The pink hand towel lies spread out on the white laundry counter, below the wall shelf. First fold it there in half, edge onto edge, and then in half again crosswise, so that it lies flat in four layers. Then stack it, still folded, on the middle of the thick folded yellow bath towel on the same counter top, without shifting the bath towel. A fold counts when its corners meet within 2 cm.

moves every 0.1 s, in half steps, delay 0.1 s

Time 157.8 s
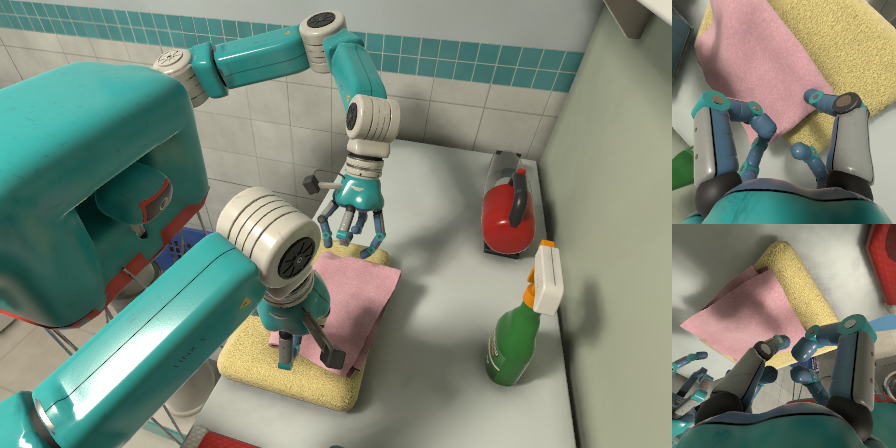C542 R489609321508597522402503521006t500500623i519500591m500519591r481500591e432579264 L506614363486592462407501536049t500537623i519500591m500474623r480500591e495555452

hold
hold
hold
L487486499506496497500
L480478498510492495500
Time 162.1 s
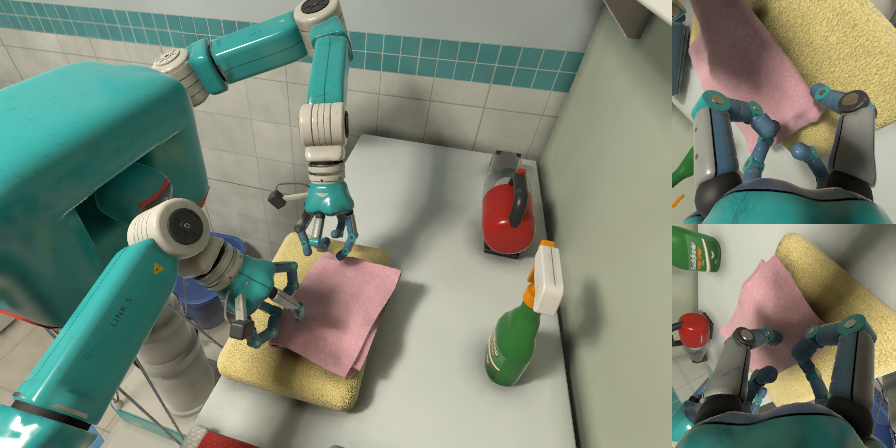C542 R484617331562579504431552550031t500489619i519500591m500533617r481500591e428587261 L499617363506591459408520533046t500545623i519500591m500485623r480500591e493550455

R492506512498510484500m500504502
Rm500504502
Rm500504502
Rm500504502
Rm500504502
Rm500504502
Rm500505502
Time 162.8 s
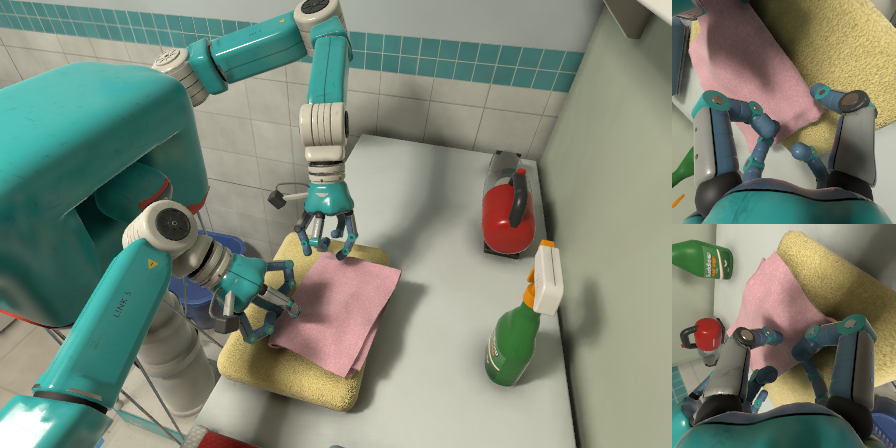C542 R483618333569572500439559553040t500489619i519500591m500543623r481500591e430591263 L499617363505591460408520533046t500545623i519500591m500485623r480500591e493550455

Rm500504501
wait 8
R501496499503496511500
R504496496509492522500
R505494494512490525500
R505494494512488525500
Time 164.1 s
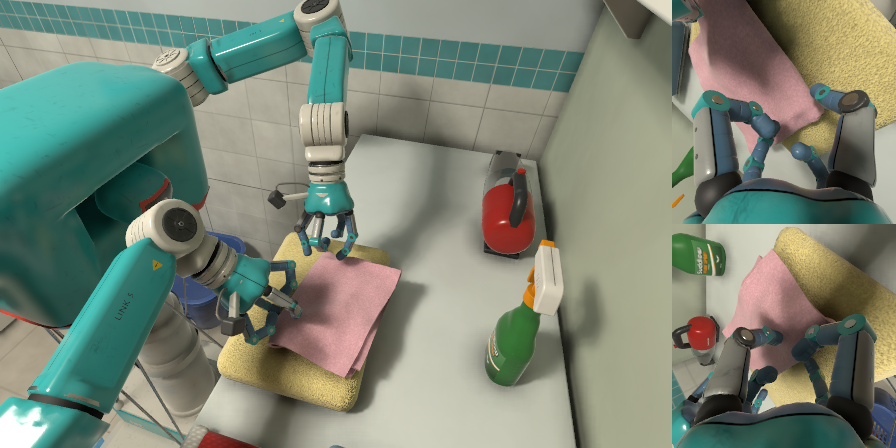C542 R483618333563578504433552553043t500489619i519500591m500546623r481500591e429589262 L499617363506591459408520533046t500545623i519500591m500485623r480500591e493550455

R505494494511488527500
R504496496512488528500
R504496496514488526500 L499504501
R504498496512490525500 L497510500
R504504496509492522500 L497514500
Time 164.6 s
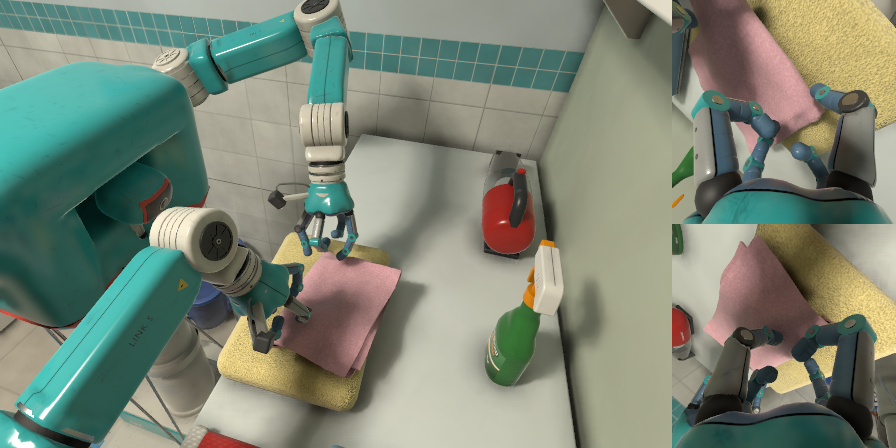C542 R484618331540590520417526549043t500489619i519500591m500546623r481500591e427587260 L499618363506591459408520533046t500545623i519500591m500485623r480500591e493550455

R503510497508494515500 L499512501
R500518500504496507500 L499512501
R497520503 L497512500
R496514502
hold
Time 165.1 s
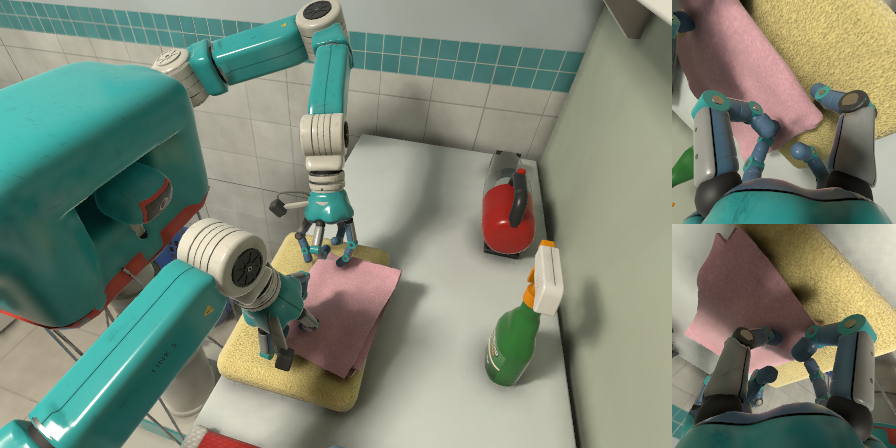C542 R485622331527592527412513546043t500489619i519500591m500546623r481500591e427589261 L499622363506591460408520533046t500545623i519500591m500485623r480500591e494552454

hold
hold
L500500500499500499500
L499506499
L499508499
L497504500
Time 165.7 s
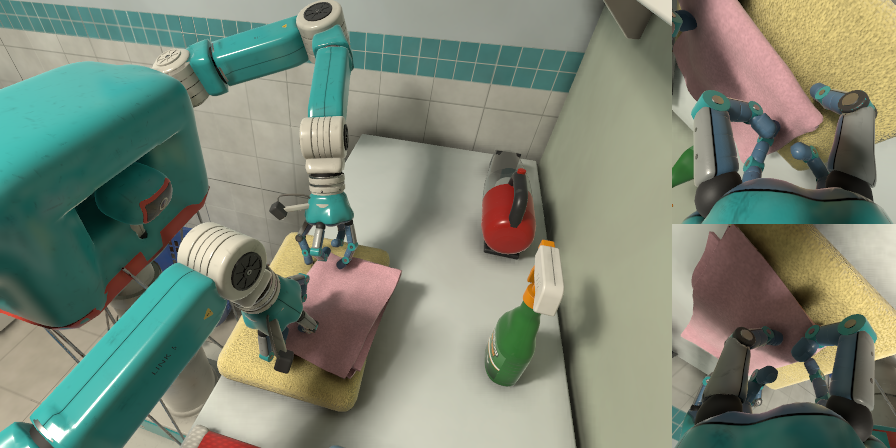C542 R485623331528592527412513546044t500489619i519500591m500546623r481500591e427590261 L499623363506591459408521533046t500545623i519500591m500485623r480500591e494553454

L499502501
L499502501
L500502500
L499502499
hold
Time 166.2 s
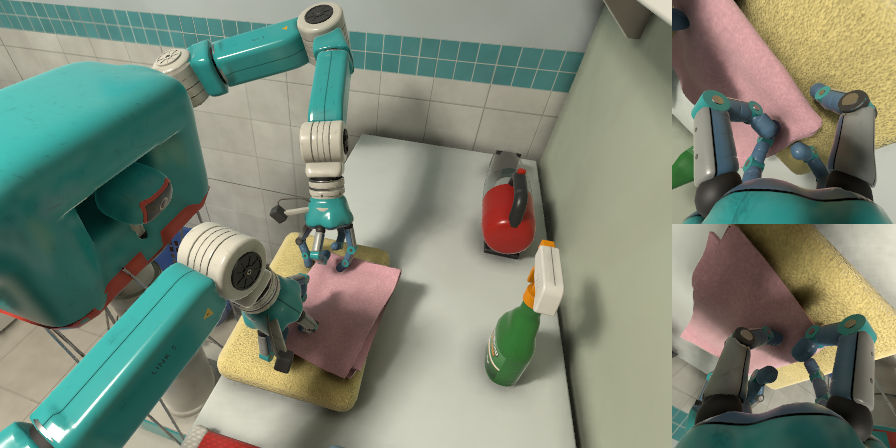C542 R485623331528592526412513546044t500489619i519500591m500546623r481500591e427590261 L499625363506591459408521533046t500545623i519500591m500485623r480500591e494554454

hold
L499500501
R500504500
R500510500500498503500 Lt500501500
R499510501
R499506501500500500500
R497504500 Lt500502500
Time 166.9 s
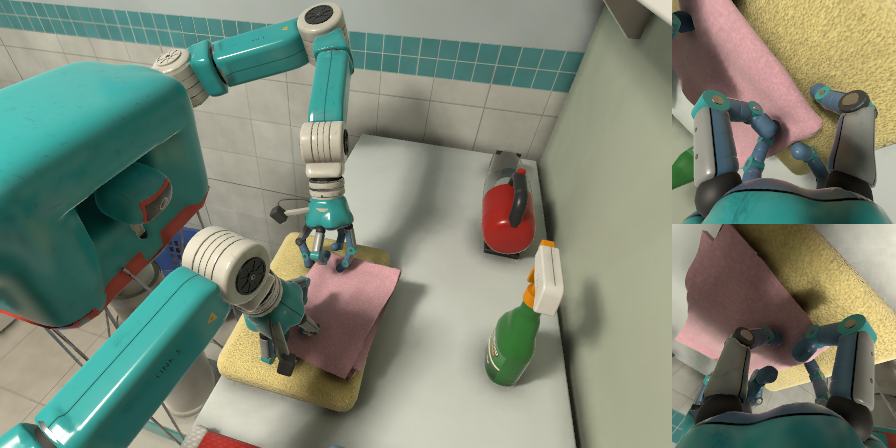C542 R485625331526593527411512545043t500489619i519500591m500546623r481500591e427591261 L499625363506591459408521533046t500544623i519500591m500485623r480500591e494554454

hold
hold
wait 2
R499502501499502499500
R499504501496504493500 Lt500501500
R497504500497504492500
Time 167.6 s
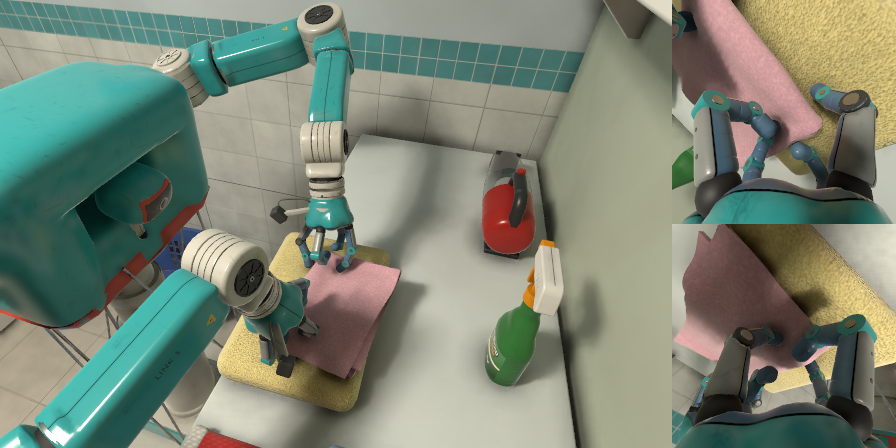C542 R485625331527593527412513545043t500490619i519500591m500546623r481500591e427591261 L499625362506591459408521533046t500545623i519500591m500485623r480500591e494554454

R497502500
hold
R500502500m500501501
Lt500501501
Rm500502501
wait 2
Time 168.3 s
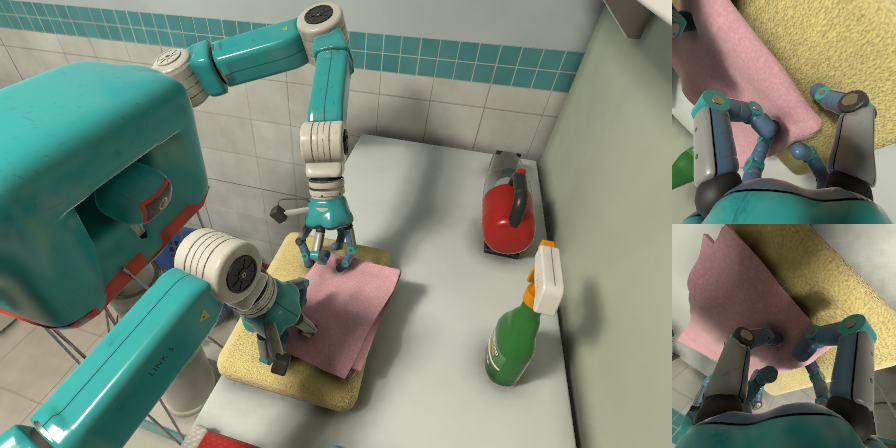C542 R485625331531592525413517547043t500490619i519500591m500546623r481500591e426591260 L499625363506591459408521533046t500544623i519500591m500485623r480500591e494554454

Lt500501500m500511496
Lt500484500m500513494
Rm500502500 Lm500512494
Lt500486500m500512493
R499502501499500499500 Lt500494500m500510494
hold
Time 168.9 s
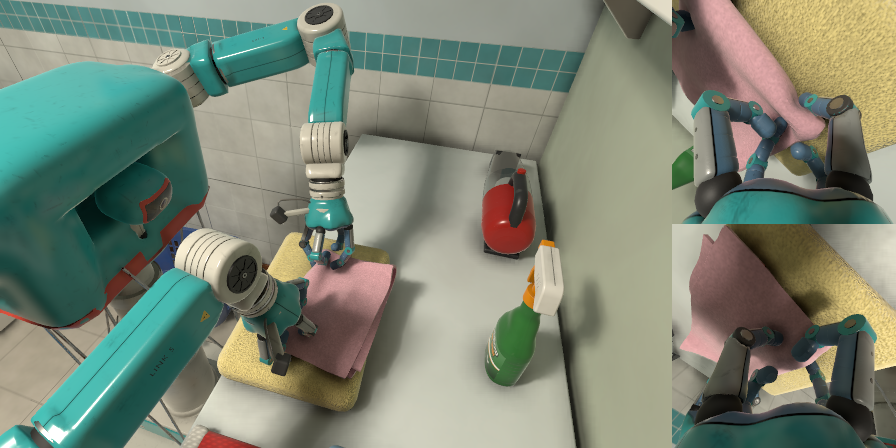C542 R485625331531592525413517547044t500490619i519500591m500547623r481500591e426591260 L499625363506591459408521533019t500530624i519500591m500498617r480500591e495554454

Rm500502500
hold
hold
Rt500514496
Rm500489500
Rt500514495m500490501
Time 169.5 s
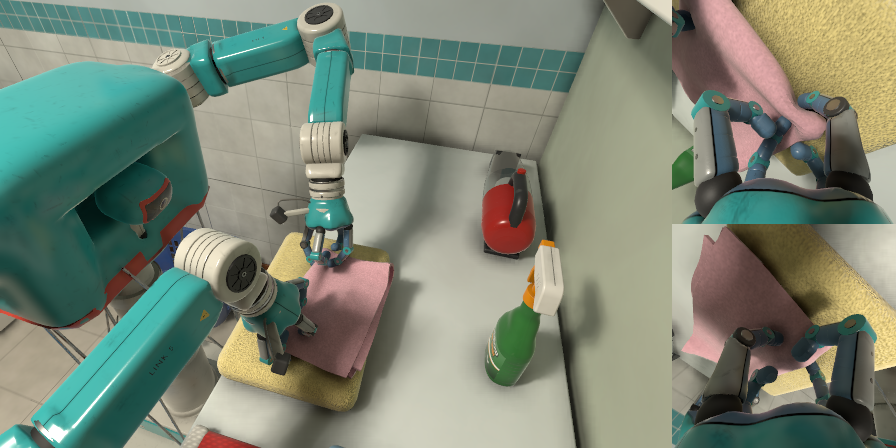C542 R485625331531592524413517547042t500492619i519500591m500547623r481500591e426591260 L499625363506591459408521533013t500529624i519500591m500502615r480500591e495554454

hold
Rm500494500
Rm500495500
Rm500494500 Lm500502499
Rm500493500
Rm500493500
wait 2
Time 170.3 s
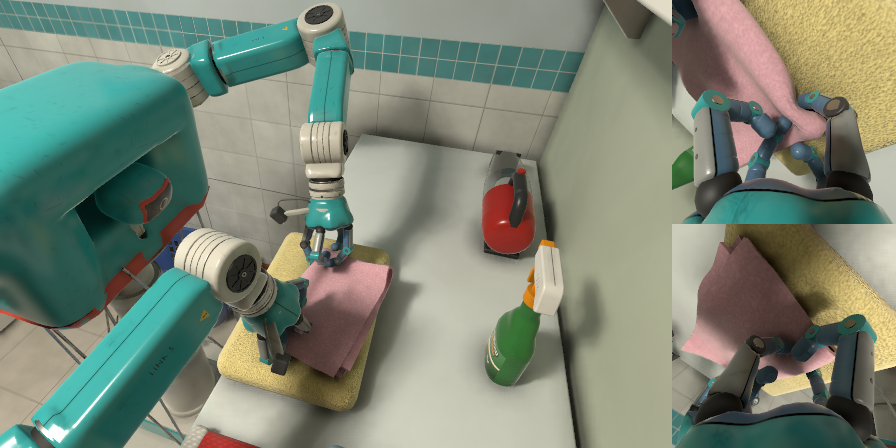C542 R485625331531592524413517547022t500503616i519500591m500538624r481500591e426591261 L499625363506591459408521533013t500529624i519500591m500503615r480500591e495554454

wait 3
R500496500
hold
hold
L497498500
hold
hold
Rm500492500
Rm500493501
Rm500487498
Rm500486497
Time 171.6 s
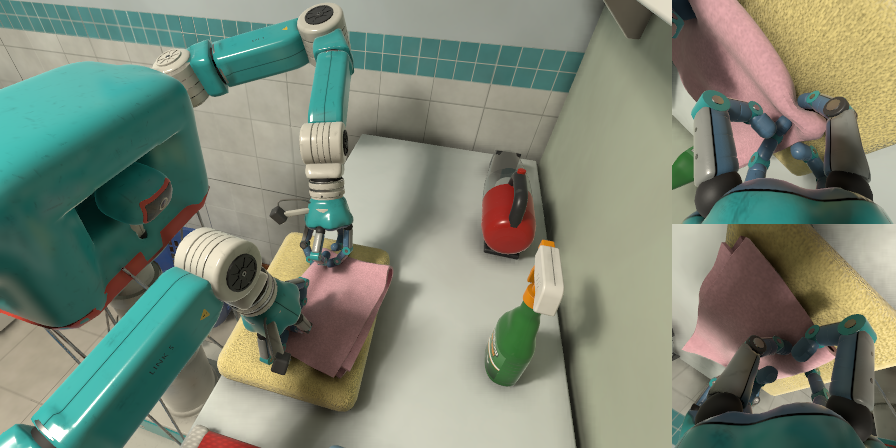C542 R485625331531592524413517547019t500503616i519500591m500535625r481500591e427591261 L499625363506591459408521533013t500529624i519500591m500503615r480500591e495554453

Rm500486497
Rm500487496
Rm500487496
Rm500487496
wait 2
Lt500510498
Lt500491497
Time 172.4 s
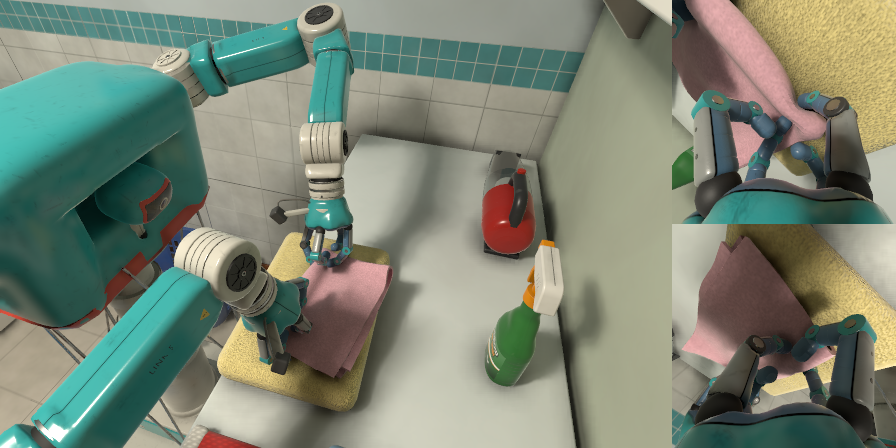C542 R485625331531592524413517547014t500502616i519500591m500530624r481500591e427591261 L499625363506591459408521533013t500529624i519500591m500503615r480500591e495554453

Lt500486499
Lt500484498
Lt500484497
Lt500482495
Lt500482494
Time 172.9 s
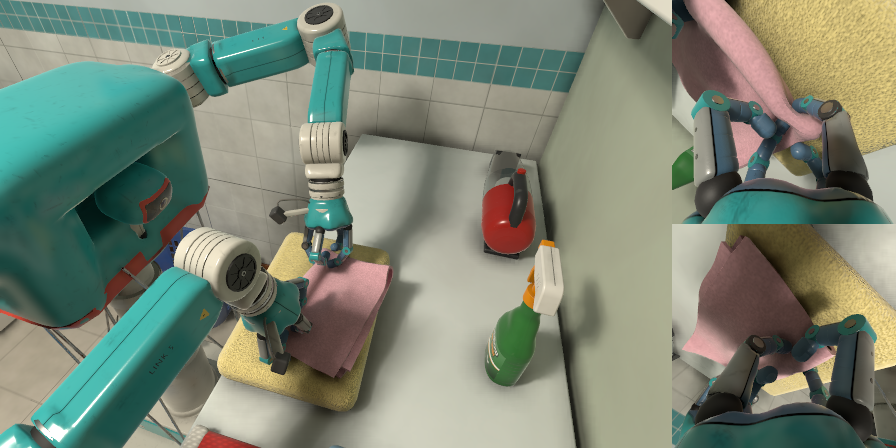C542 R485625331531592524413517547014t500502616i519500591m500530624r481500591e427591261 L499625363506591459408521533006t500520624i519500591m500500616r480500591e495554453

Lt500481493
Lt500480491
Lt500480490
Lt500479490
hold
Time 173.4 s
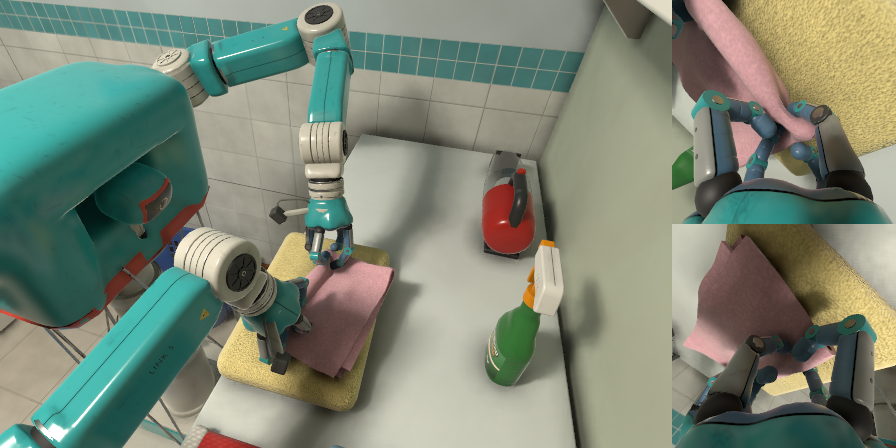C542 R485625331531592524413517547014t500502616i519500591m500530624r481500591e427591261 L499625363506591459408521533005t500514625i519500591m500496618r480500591e495554453

hold
Lt500482491
hold
R499496499 L500498500t500483491
R500490500 L500490500t500484492
R503482500 L503482500
R507474498m500488497 L504474498t500485492
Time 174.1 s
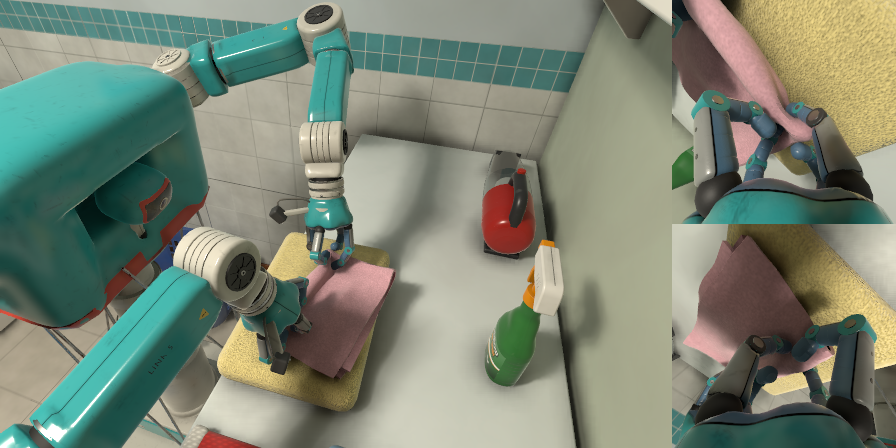C542 R485624331531592524413517547014t500502616i519500591m500529624r481500591e427591260 L499625363506591459408521533005t500513626i519500591m500494619r480500591e494554454

R508466497m500488497 L504468498t500486493
R511460497 L506462497
R513460495m500488496 L508462497
R508474497m500487496 L504474498
Lt500486494
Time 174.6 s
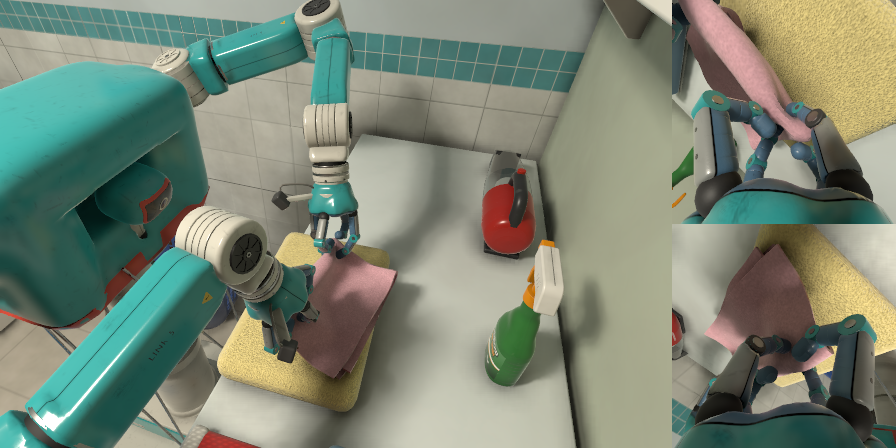C542 R488617330531592524413517547012t500502617i519500591m500527624r481500591e429586261 L501617362506591459408521533005t500513626i519500591m500494619r480500591e493551454

R499496501 Lt500487494
hold
Lt500488495
R500494500 L500494500500498500500
R508482500500498500500 L506482500500496500500
R518468498500494500500 L513468498500494500500t500489495
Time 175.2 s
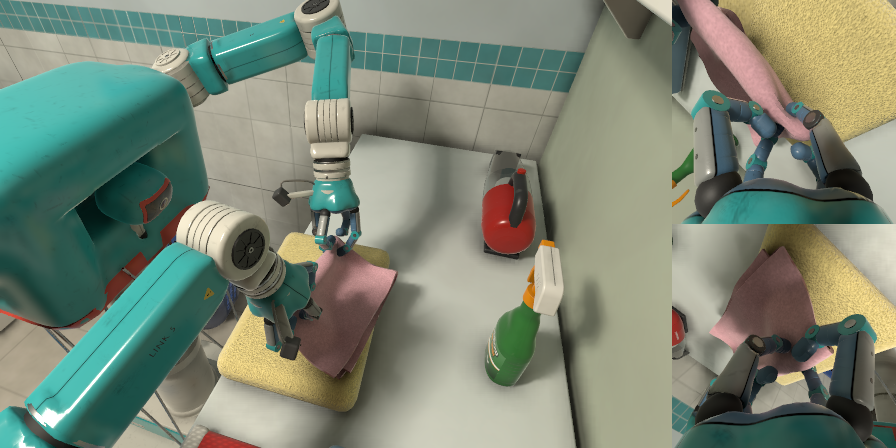C542 R489615330531592524413517547012t500501617i519500591m500527624r481500591e429585262 L501615362506591459408521533005t500512627i519500591m500494620r480500591e493550454

R524462498500492500500 L517460499500494500500t500490495
R525460496500492500500 L518460498500494500500
R527462495500492500500 L520460499500492500500
R528462496501492501500 L521460498499492501500
R530462498502494504500 L523460499500492503500t500489495
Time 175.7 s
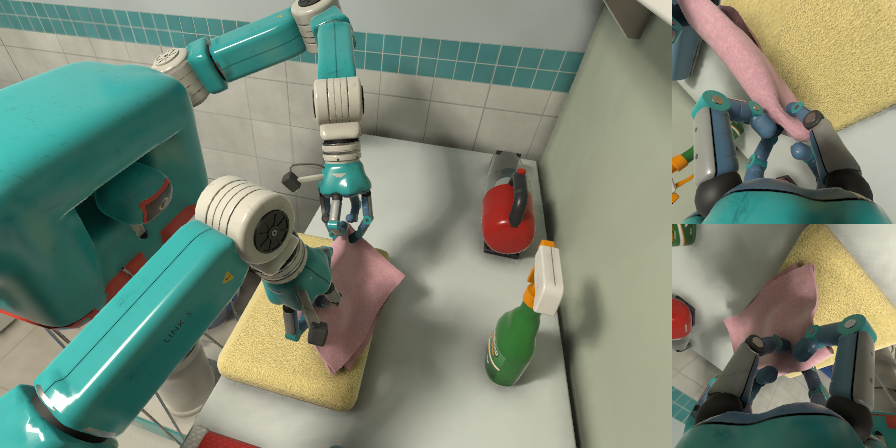C542 R495607329530592526411517542012t500501617i519500591m500526624r481500591e433580265 L506607361508591459406521528005t500513627i519500591m500494620r480500591e492547454

R531462496499494504500 L524462501502492504500
R531464496499492504500 L523462499500492506500
R531466496502492504500 L521464498500492506500e497490489
R527470498502494504500m500487496 L520470499502494504500e495488487
R521474498500496503500 L517476499502496504500
